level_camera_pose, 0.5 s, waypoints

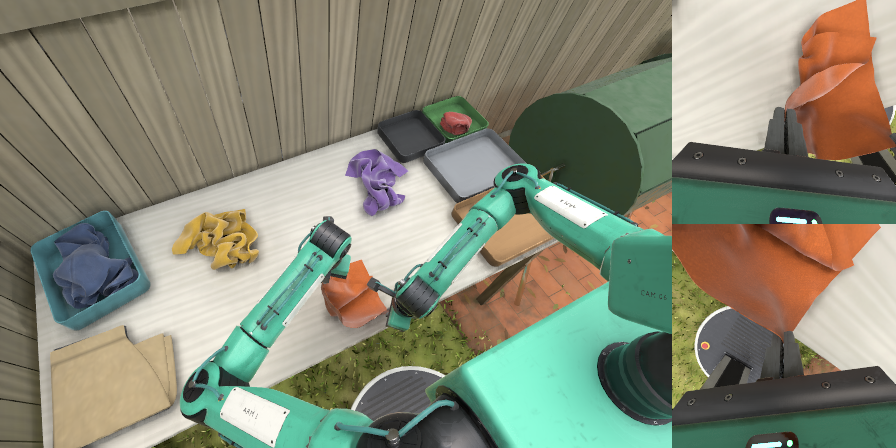R 168 955 315, -12 98 15, 29 -11 95, 2. L -16 889 387, -9 100 1, 98 9 -17, 2. Base. Camera 1067, 2 85 53, 100 -2 0
R542739329488598515529489595002 L496722347491600501598509483002 B500500500

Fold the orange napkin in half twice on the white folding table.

R542739329488598514529490595000 L496722347491600501598509483001
